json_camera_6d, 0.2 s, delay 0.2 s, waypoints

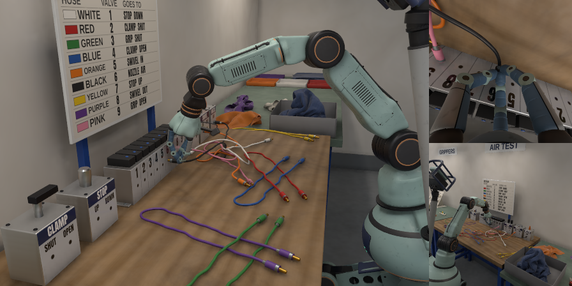R -117 41 1191, -31 84 44, -46 28 -84, 7, tips 0 -14 145, 15 -1 150, 5 -3 143. Base. Camera 461, -1 -95 -30
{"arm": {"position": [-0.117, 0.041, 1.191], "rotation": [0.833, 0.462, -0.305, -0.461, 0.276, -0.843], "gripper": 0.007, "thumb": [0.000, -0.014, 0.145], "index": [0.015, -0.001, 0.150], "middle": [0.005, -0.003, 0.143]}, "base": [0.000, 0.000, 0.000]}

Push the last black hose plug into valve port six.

{"arm": {"position": [-0.118, 0.042, 1.191], "rotation": [0.832, 0.469, -0.297, -0.459, 0.281, -0.843], "gripper": 0.019, "thumb": [0.000, -0.033, 0.147], "index": [0.012, 0.007, 0.148], "middle": [-0.006, 0.004, 0.146]}, "base": [0.000, 0.000, 0.000]}
